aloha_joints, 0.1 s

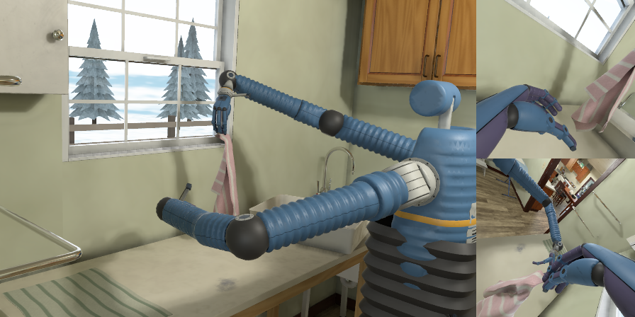R joints 104 -7 -73 36 121 -97 -66, 808 220 507, 0 0 -100, -47 88 0, 0, tips 14 33 144, 24 43 142, 6 40 142, -11 42 138. L joints 57 69 -64 90 149 -38 -1, 753 398 208, -8 -94 -34, -100 9 0, 56, tips 15 -6 144, 23 -76 142, 6 -77 142, -11 -78 137. Torso joints 451. Camera -521 1585 703, 66 -73 -16, -73 -68 5
[0.996, 1.203, -1.117, 1.564, 2.607, -0.668, -0.014, 0.48, 0.015, -0.006, 0.144, 0.023, -0.076, 0.142, 0.006, -0.077, 0.142, -0.011, -0.078, 0.137, 1.814, -0.116, -1.272, 0.623, 2.112, -1.685, -1.150, 0.00, 0.014, 0.033, 0.144, 0.024, 0.043, 0.142, 0.006, 0.040, 0.142, -0.011, 0.042, 0.138, 0.451]

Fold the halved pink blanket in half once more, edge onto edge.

[0.996, 1.204, -1.117, 1.565, 2.607, -0.668, -0.014, 0.48, 0.015, -0.007, 0.144, 0.023, -0.077, 0.142, 0.006, -0.077, 0.142, -0.011, -0.078, 0.137, 1.814, -0.116, -1.272, 0.622, 2.112, -1.686, -1.150, 0.00, 0.016, 0.046, 0.143, 0.021, 0.035, 0.139, 0.006, 0.038, 0.140, -0.011, 0.042, 0.138, 0.451]
